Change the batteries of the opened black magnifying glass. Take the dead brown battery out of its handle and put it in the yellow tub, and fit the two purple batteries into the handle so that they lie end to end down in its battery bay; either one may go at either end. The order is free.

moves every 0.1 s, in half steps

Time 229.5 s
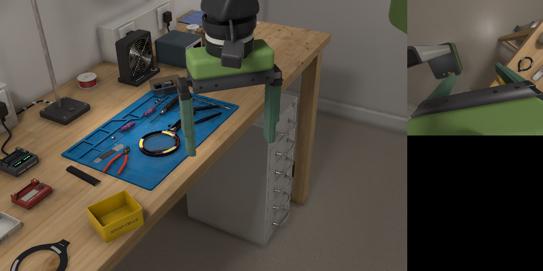C534 R501607399500600500403500477110e523540410

hold
R500504500
R500512500e500512500
R500526500e500526500
R500540500e500540500
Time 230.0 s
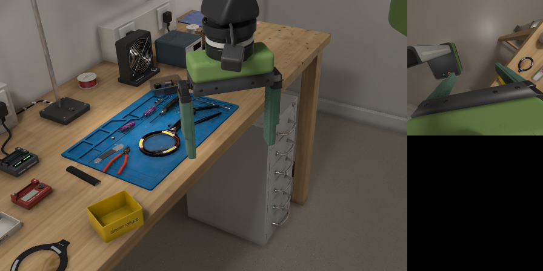C534 R501608399500600500403500477110e523541410

R500556500e500550500
R500568500e500556500
R500570500e500558500
R500572502e500558500
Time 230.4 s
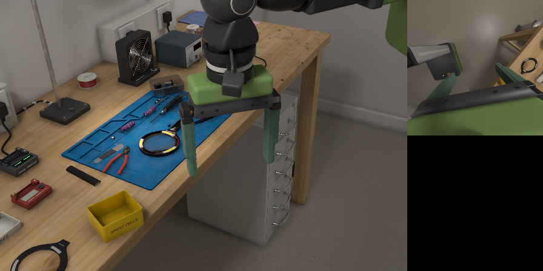C534 R501618399500600500403500477110e523550410

R500570502e500558500
R500572502e500558500
R500570500e500558500
R500570500e500558500
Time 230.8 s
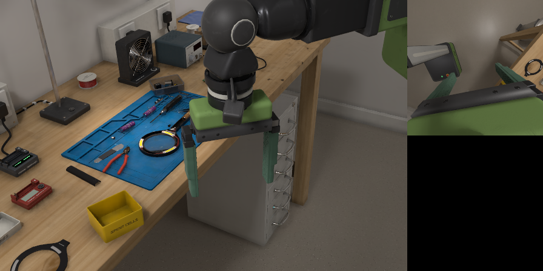C534 R501628399500600500403500477110e523560410

R500570500e500558500
R500570500e500558500
R500570500e500558500
R500570500e500558500
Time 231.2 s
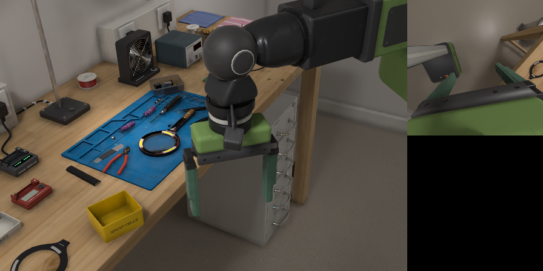C534 R501638399500600500403500477110e523570410

R500566500e500558500
R500558500e500558500
R500544500e500544500
hold
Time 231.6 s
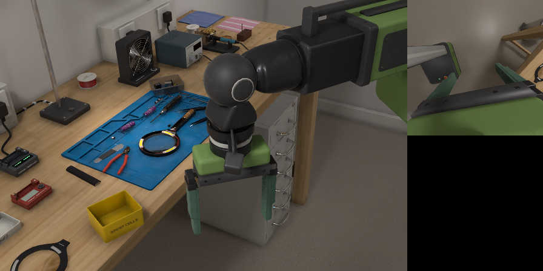C534 R501647398500600500403500477110e523580410

hold
R500500502
hold
hold
R494500530500504500460
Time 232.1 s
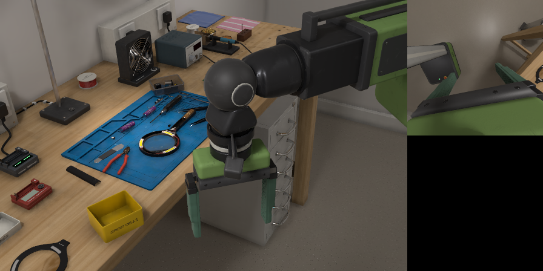C534 R501648399500600500403500477110e523581410

R490500561500508500460
R483500597500514500460
R482500620500516500460
R478500633500518500460
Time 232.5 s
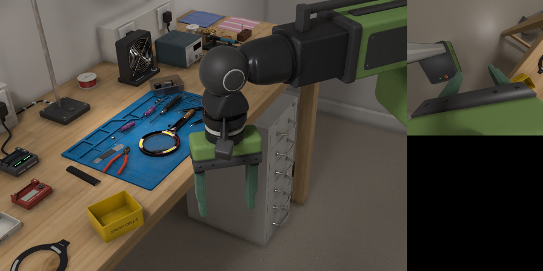C534 R499648412500600500401500483066e522581422

R479500637500518500500
R477500637502518500500
R477500637502518500500
R477500637502518500500
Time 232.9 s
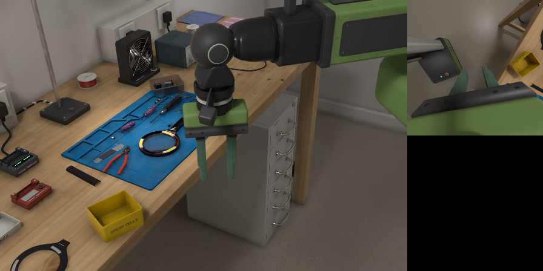C534 R495648435500600499400500493040e519581441

R477500637502520500500
R477500637502520502500
R477500639502518502500
R477500639502518502500
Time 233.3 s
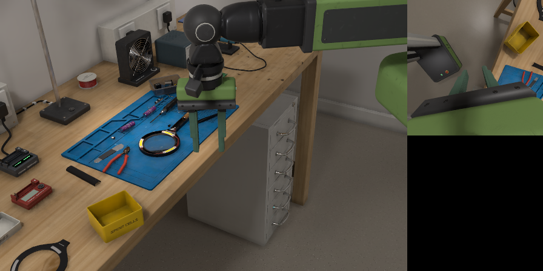C534 R491648458500600499400500505040e516581460

R477500637502518500500
R477500637502518500500
R477500637502520500500
R479500637502520500500
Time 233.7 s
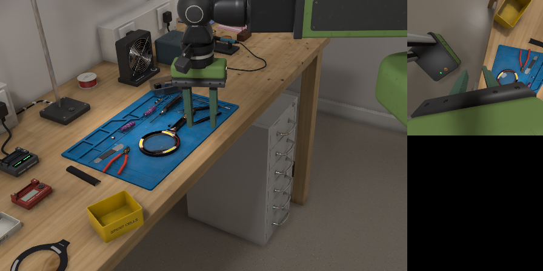C534 R488648481500600499401500515040e513581479

R479500637502518500500
R477500637502518500500
R477500637502518502500
R477500639502518502500
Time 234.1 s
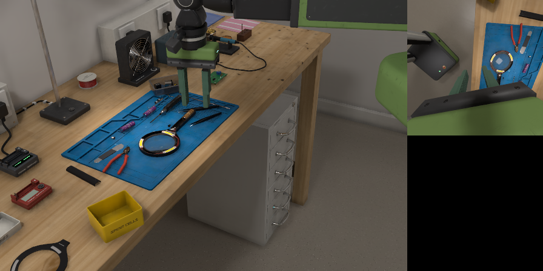C534 R484648504500600499403501526040e508581499

R477500637502518502500
R477500637502518500500
R477500637500520500500
R477500637500520500500
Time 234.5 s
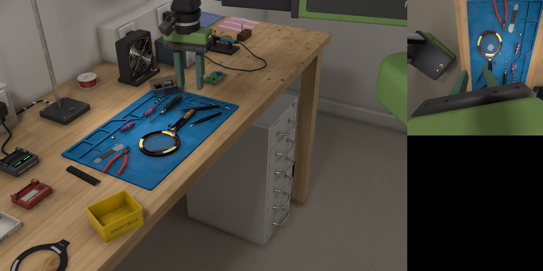C534 R480648527500600499407501536040e504581519

R478500635502518500500
R481500616502516500500
R485500595502512502500
R489500566502508502500
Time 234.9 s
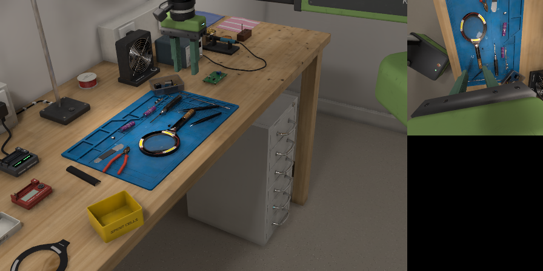C534 R477648548500600499411501545040e499581537

R494500542502506502500
R496500521
hold
hold
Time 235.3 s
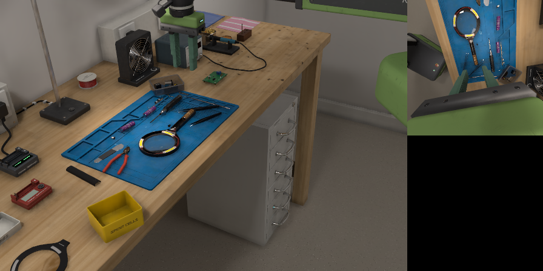C534 R476648553500600500412500548040e498581541

hold
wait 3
R500504502
R500514502e498514502
R500530502e498530502
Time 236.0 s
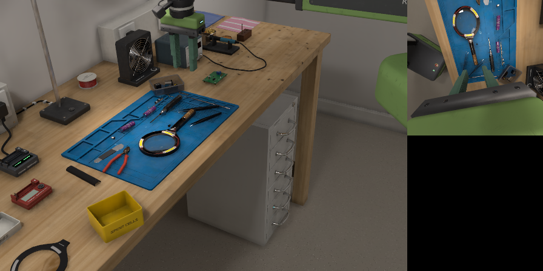C534 R476649553500600500412500548040e498582541

R500546500e498544500
R500562500e498554500
R500570500e498558500
R500572500e498558500
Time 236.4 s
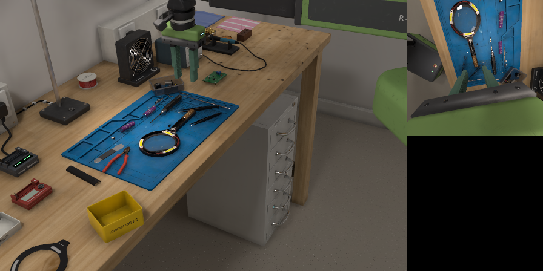C534 R476658553500600500412500548040e499590541

R500572500e498558500
R500572500e498558500
R500570500e498558500
R500570500e498558500
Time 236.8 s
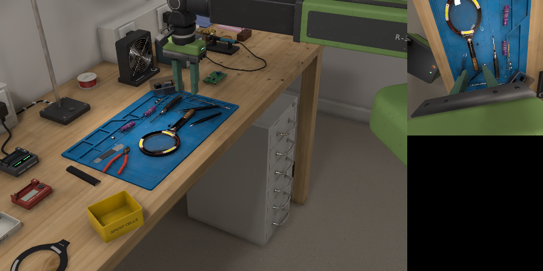C534 R476668553500600500412500548040e499600541

R500570500e498558500
R500564500e498558500
R500552500e498552500
R500534500e498534502
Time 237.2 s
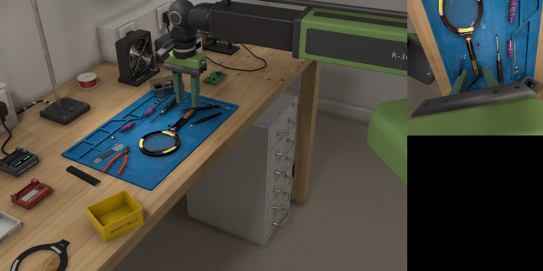C534 R476678553500600500412500548040e499610541

hold
hold
hold
R500500502500500500478
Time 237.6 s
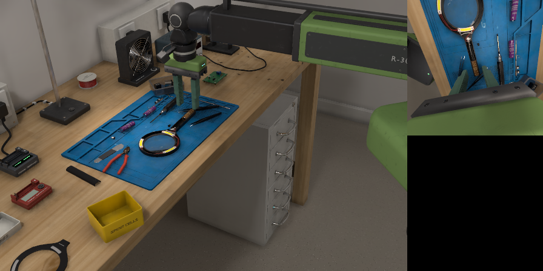C534 R476679553500600500412500548039e499612541

R498500502500502498500
hold
hold
hold
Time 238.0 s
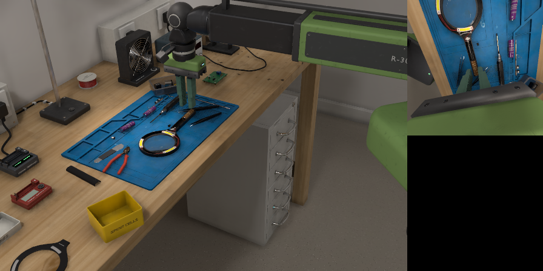C534 R476679554501600500413500548018e498612542

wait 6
R500504500
R500516500e502516502
R500532500e502532502
R500540502e502540502
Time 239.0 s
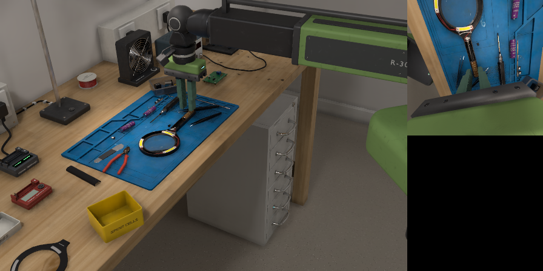C534 R476682554501600500413500548018e498614542

R500534502e502534502
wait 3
R500500500
hold
hold
R500502500
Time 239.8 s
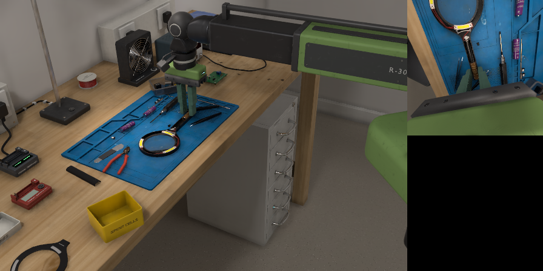C534 R476685554501600500413500548018e498618542

R500506500
R500508500
hold
hold
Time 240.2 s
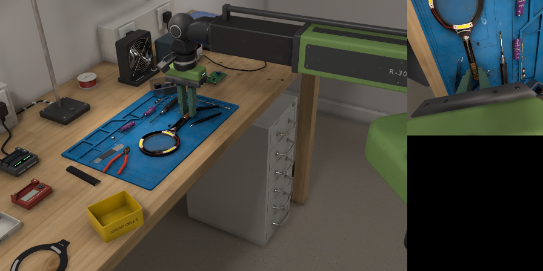C534 R476686554500600500413500548018e498619542

hold
R500502500498500500482
hold
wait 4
R500500500
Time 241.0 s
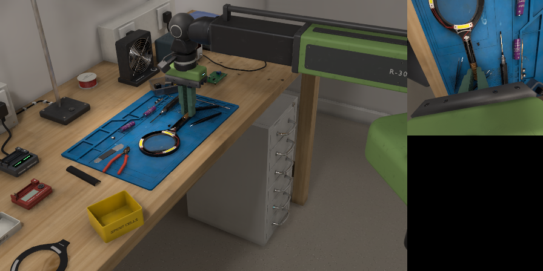C534 R476686554500600500413500548012e498619542

R500486500e500484500
R500468500e500466500
R500446500500500500500e500452500
R500436500e500444500
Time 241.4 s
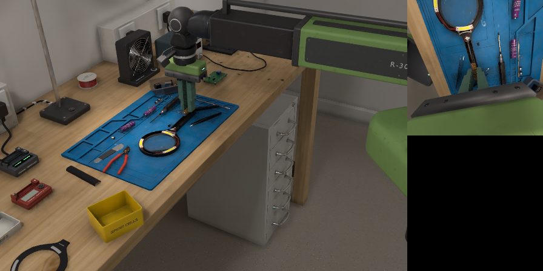C534 R476681554500600500413500548012e498615542

R500436500e500442500
R500444500e500444500
R500462500e500462500
hold
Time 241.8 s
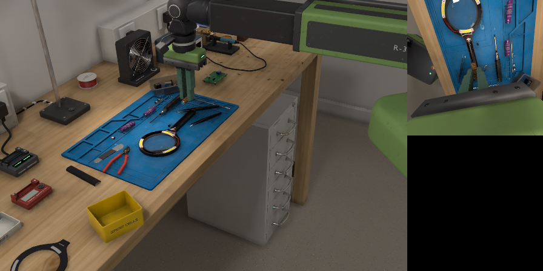C534 R476672554500600500413500548012e498606542

hold
hold
R490498473500496500500
R481498445500490500500
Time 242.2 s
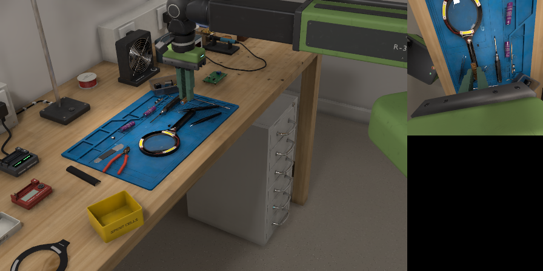C534 R475672552500600500412500547012e498605541

R470500412500486500500
R464500393500482500500
R459500380500482500500
R458500376500480500500
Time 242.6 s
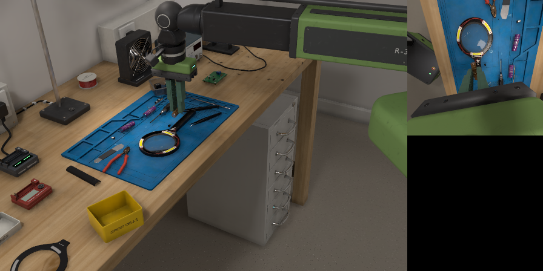C534 R469672534500600500408500538012e493605527

R458500374498480500500
R458500376498480500500
R458500376498480500500
R458500374498480500500
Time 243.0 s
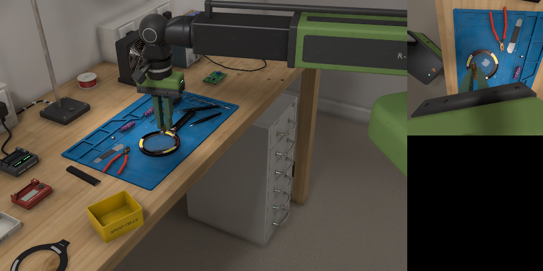C534 R462672513500600500404500527012e487605509

R458498374498480500500
R458498374498480500500
R458500376500480500500
R458500376500480500500
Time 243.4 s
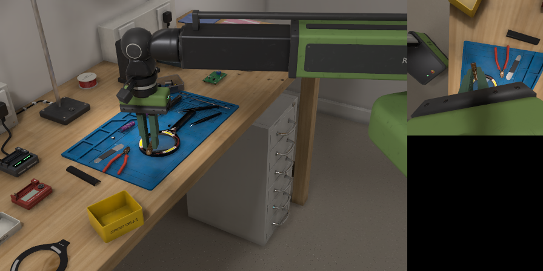C534 R455672492501600500401501516012e480605491

R458500376500480500500
R458500374498480500500
R458498374498480500500
R458498376498480502500
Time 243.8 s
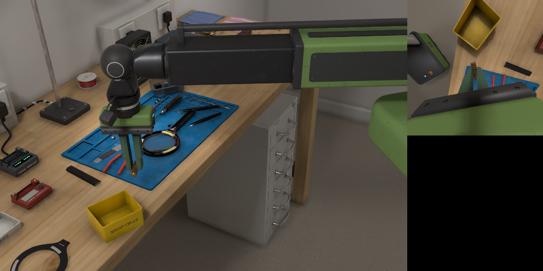C534 R448672470501600500400501504012e473605472

R458500376498480502500
R459500378498480500500
R464500393498484500500
R470500414500486500500
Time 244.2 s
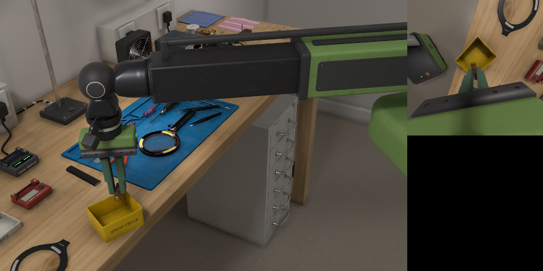C534 R441672451500600500400500493012e466605455

R480498441
R487500464500494500500
R494500481
R498500492498498500500
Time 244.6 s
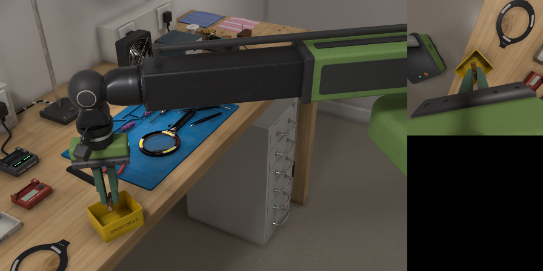C534 R439672444500600501401500490012e463605447

R500500498
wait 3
R500500500
hold
hold
R500504500
R500518500e500518498
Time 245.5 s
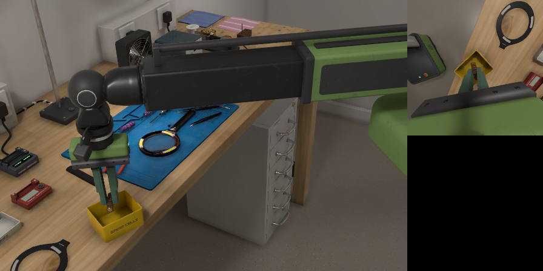C534 R439672444500600500401500489012e463605447

R500536500e500536500
R500552500e500548500
R500562500e500556500
R500560500e500558500
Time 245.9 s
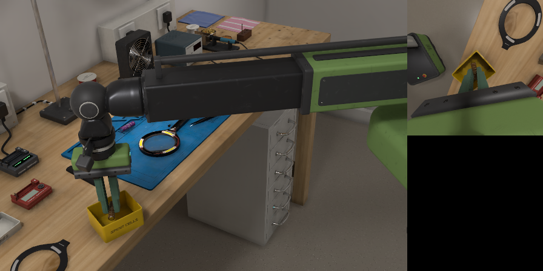C534 R439679444500600500401500489012e463612447

R500552500e500552500
R500534500e500534500
hold
R500502502
